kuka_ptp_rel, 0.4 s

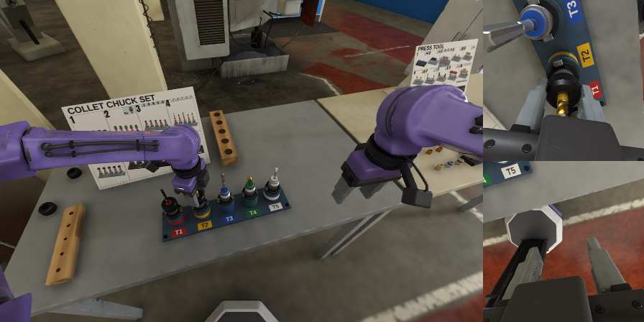R joints 154 68 50 131 -24 -113 82, 356 -248 1104, 1 0 -100, 19 -98 0, 59. L joints 120 41 60 117 -48 -86 -12, 427 131 978, -1 -1 -100, -97 25 1, 41. Torso joints 759. Base. Head 0 49. Camera 129 0 1472, 66 0 -75, 0 -100 0

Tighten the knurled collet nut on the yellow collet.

L: PTP_REL {A1 -0.98, A2 0.22, A3 1.01, A4 -0.24, A5 -0.18, A6 -0.94, A7 -5.74}
L: GRIP(36.7)
